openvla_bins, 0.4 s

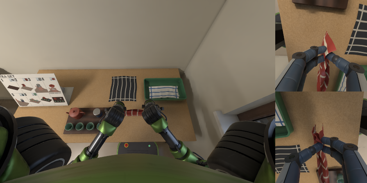R 71 142 748, 0 43 90, -5 90 -43, 0, tips 0 -4 141, 12 8 144, -12 7 144. L -109 152 744, 0 42 91, -1 -91 42, 0, tips 0 17 143, 12 4 144, -12 5 143. Base. Camera 1655, 0 -49 -87

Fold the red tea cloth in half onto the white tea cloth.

168 92 144 136 135 136 0 128 128 128 128 128 128 128 128 128 169 92 144 135 130 129 0 128 128 128 128 128 128 128 128 128 128 128 128
